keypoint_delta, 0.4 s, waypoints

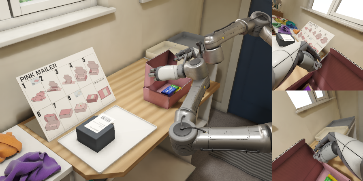R 218 615 1335, -84 50 20, 21 -3 98, 2, tips 17 41 134, 26 61 136, 7 58 134, -11 47 60. L 91 615 1172, -37 50 78, 91 3 40, 2, tips 17 -42 134, 26 -62 136, 7 -58 135, -11 -47 60. Base. Camera 1591, 0 52 85, 100 0 0

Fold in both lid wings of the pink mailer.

R514525487490475511488473502t498506498i499493498m500499499r500499500 L517525488488474510496472513t497494498i499508498m500501500r500501500 B500500500
